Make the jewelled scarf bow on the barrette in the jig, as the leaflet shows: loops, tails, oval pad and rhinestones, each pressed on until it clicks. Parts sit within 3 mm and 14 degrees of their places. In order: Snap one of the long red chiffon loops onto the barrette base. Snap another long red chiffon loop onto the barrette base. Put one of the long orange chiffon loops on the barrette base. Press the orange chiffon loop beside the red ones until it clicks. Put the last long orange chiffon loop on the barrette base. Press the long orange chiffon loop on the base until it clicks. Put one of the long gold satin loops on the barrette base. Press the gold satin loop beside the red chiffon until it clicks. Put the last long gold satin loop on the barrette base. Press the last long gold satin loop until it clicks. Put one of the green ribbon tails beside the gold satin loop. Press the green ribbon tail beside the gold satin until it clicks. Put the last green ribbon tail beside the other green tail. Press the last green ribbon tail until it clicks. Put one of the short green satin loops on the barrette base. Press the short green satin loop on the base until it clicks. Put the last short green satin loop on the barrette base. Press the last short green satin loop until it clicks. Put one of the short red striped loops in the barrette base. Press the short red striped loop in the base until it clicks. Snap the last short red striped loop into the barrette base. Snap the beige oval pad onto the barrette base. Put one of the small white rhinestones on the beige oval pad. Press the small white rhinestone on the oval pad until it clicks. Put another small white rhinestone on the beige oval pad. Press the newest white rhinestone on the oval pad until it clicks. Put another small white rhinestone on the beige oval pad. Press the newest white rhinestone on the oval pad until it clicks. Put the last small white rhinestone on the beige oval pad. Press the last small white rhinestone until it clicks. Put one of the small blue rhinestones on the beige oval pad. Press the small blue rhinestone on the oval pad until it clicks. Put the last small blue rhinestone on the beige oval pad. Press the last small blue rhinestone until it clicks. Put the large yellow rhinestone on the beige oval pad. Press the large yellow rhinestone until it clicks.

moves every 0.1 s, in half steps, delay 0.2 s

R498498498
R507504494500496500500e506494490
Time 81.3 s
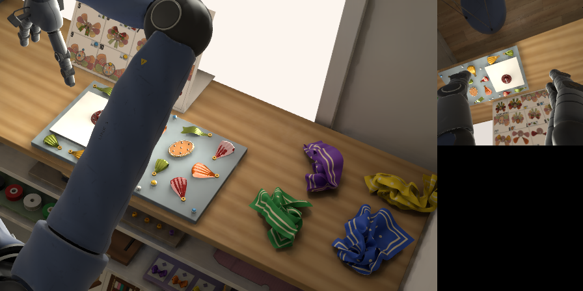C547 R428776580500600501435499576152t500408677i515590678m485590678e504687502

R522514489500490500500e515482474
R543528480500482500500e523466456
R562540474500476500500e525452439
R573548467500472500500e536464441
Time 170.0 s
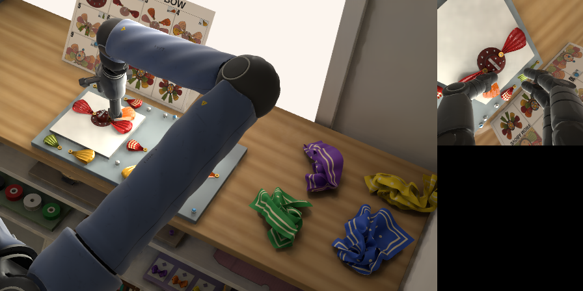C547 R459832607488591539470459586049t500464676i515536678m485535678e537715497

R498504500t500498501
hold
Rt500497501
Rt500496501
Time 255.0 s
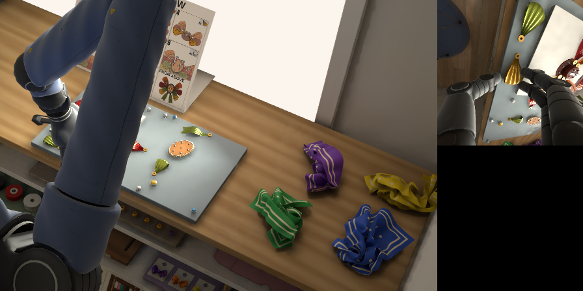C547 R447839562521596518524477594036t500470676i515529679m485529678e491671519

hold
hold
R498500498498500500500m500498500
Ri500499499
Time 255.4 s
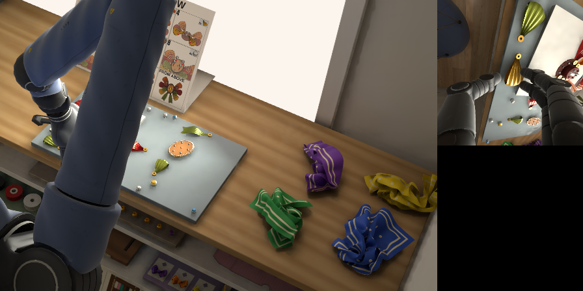C547 R447840562521596518524477594037t500470676i515529679m485530679e491672519

Rt500504500i500494499m500493499
hold
Rt500504500i500495500
Rt500504500i500496500m500494499
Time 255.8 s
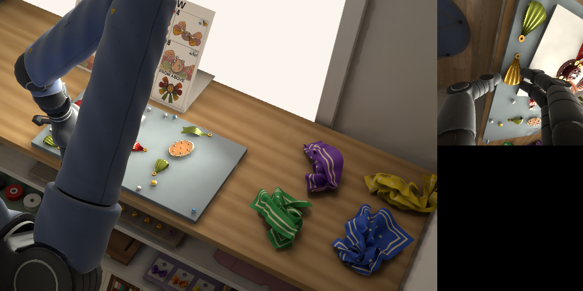C547 R447840562520596518524478595033t500472676i515527678m485528679e492672519

Rt500504500i500496500
Rt500499500i500495500m500494500
Rt500499500i500495500
Ri500494500m500494500
Ri500493499m500493499
Ri500493499m500492499
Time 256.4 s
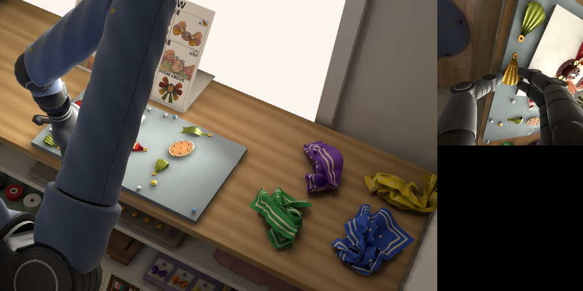C547 R447840562520596518524477595028t500474677i515523679m485525679e492671519

Ri500492499m500492499
Rm500492499
Ri500492499m500491499
Ri500491499
Rm500490498
Ri500490498m500490498
Ri500490498m500489498
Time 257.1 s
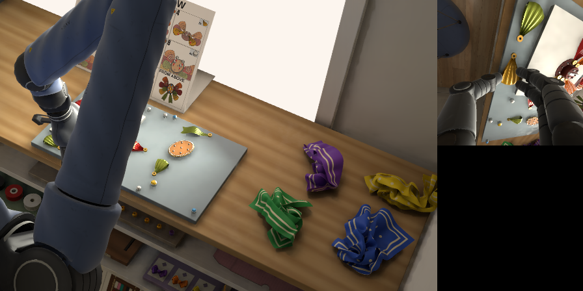C547 R447839562521596518524477594026t500472677i515520680m485521680e492671518

R497504495i500489498
R497502495m500489498
R497500495i500489498m500489498
R497500497t500502499i500490498m500494497
R499498496t500505498i500494497m500491496
R499496496t500510497i500494497m500490496
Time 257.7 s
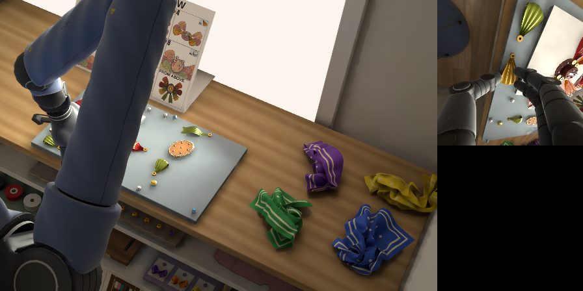C547 R447839562520596518524477594023t500471677i515515680m485518681e492671518

R498492498t500515495i500493496m500488495
R498488500t500514496
R498486500i500492497
R498486500t500512497m500486495
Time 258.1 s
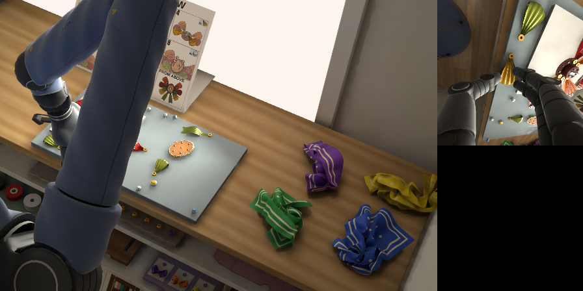C547 R447838561520596517524478595022t500471677i515514679m485518680e492670517

R498490500
R498494498
R498496498
hold
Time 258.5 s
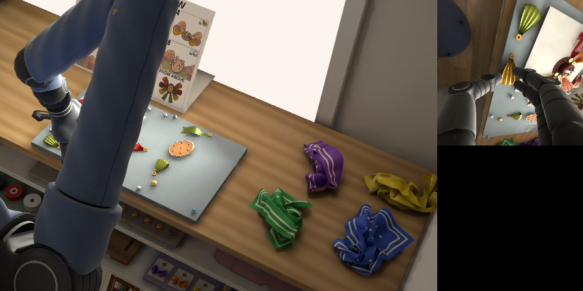C547 R447836562520596517524478595022t500472677i515514679m485518680e493669516

hold
hold
R497492503500506500500
R493484508500514500500
R493478514500524500500e487494499
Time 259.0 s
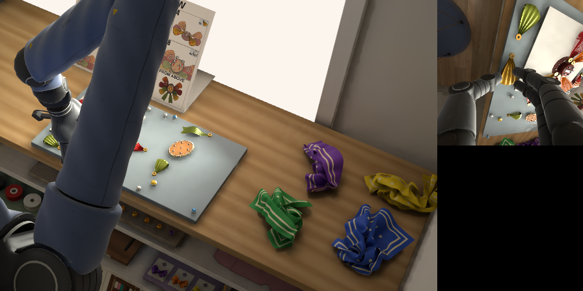C547 R447836562520596517524478595022t500472677i515514679m485518680e493669515

R494476518498532500500
R494480520498536500500
R494488518500538500500
R493494516500538500500
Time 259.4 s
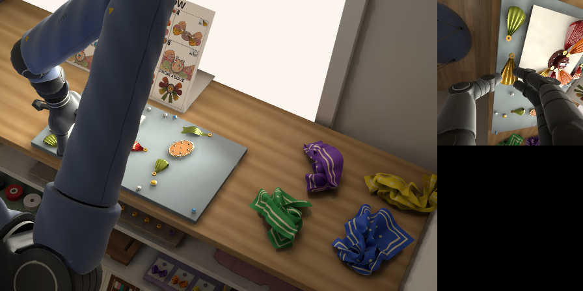C547 R446831565523597512542479588022t500472677i515514679m485518680e491668515

R491496516500536500500
R491498516500536500500e490514519
R491498516500536500500
R492496518500536500500
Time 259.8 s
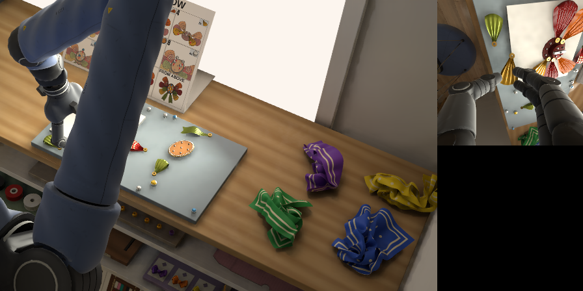C547 R445830568525597505565480573022t500472677i515514679m485518680e489670519

R494498518500536500500
R494498518500536500500
R494498518500536500500
R493496516500536500500
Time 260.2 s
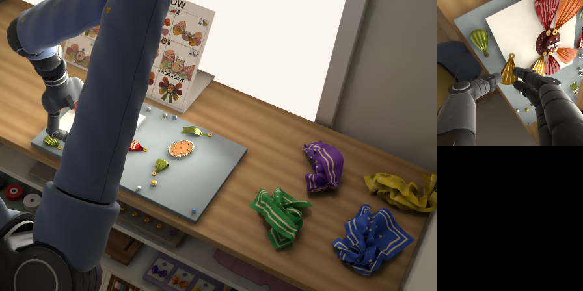C547 R444830572525597498583480553022t500472677i515514679m485518680e489674522

R493498516500536500500e505518515
R494498518500536500500
R494496518500536500500
R494496518500536502500
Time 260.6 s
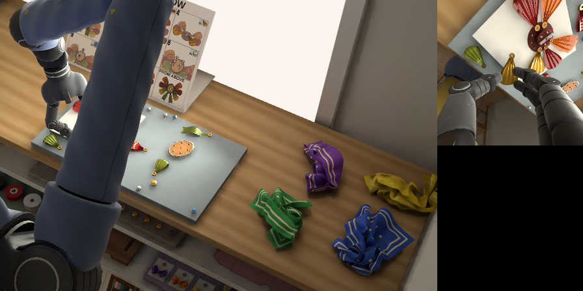C547 R443830576523597491594480528022t500472677i515514679m485518680e490678526

R494498518500536502500
R494498518500536500500
R493498516500536500500
R493498516500536500500
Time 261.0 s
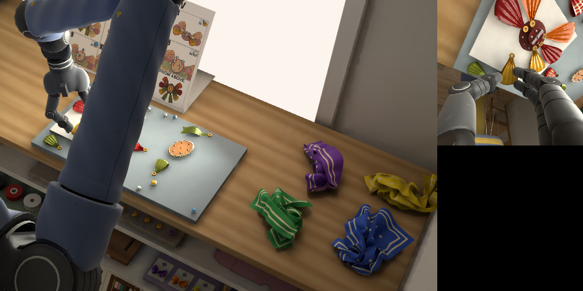C547 R442830580519597486598481502022t500472677i515514679m485518680e494683529

R493496516500536500500
R493496516500534502500e515522513
R494496518500536502500
R493496516500536500500
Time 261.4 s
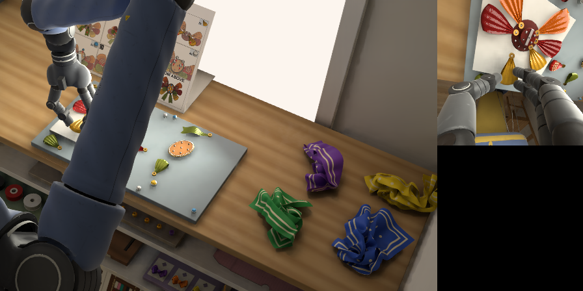C547 R441830583514597481595482476022t500472677i515514679m485518680e497687531

R495500515500536500500
R496498517500536500500
R493500516500536502500
R493504516500536502500
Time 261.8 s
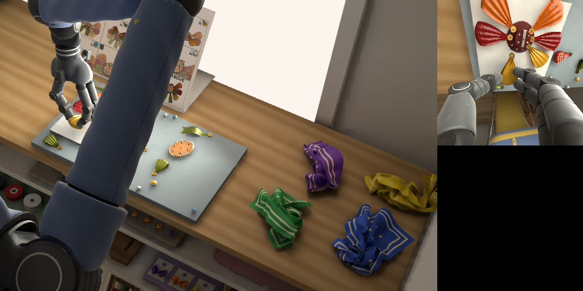C547 R441829587507597478585482451022t500472677i515514679m485518680e502692533

R495508515498534500500
R497512515498530500500
R497516515500526500500
R498514509502518500500
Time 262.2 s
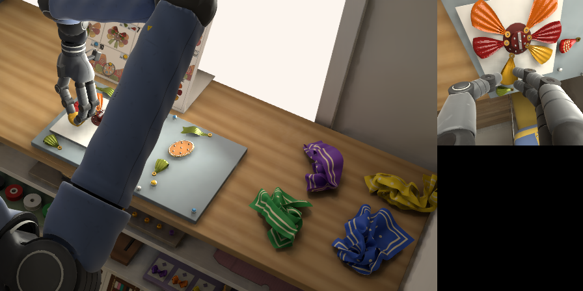C547 R440831591501597476570482430022t500472677i515514679m485518680e507699535

R497508505502510500500
hold
R498500500500502500500
hold
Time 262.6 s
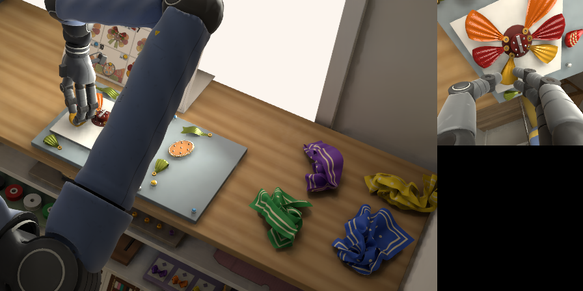C547 R440834593498597477561483423022t500472677i515514679m485518680e510702536

hold
hold
hold
hold
hold
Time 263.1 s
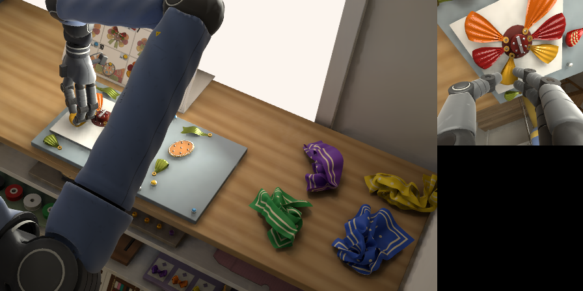C547 R440834593498597477561483422022t500472677i515514679m485518680e510702536

hold
hold
R498500498
R498502498
R500504498
R500504498
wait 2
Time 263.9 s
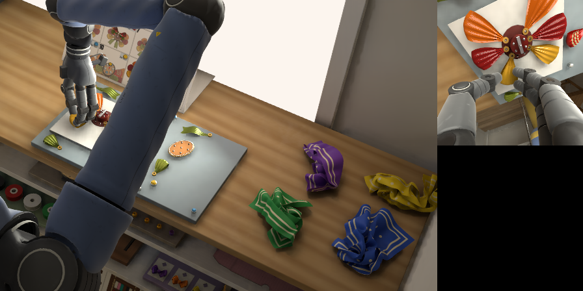C547 R440835592498597477561483422022t500472677i515514679m485518680e510703537

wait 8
R498500498
hold
R498500498
R498500498
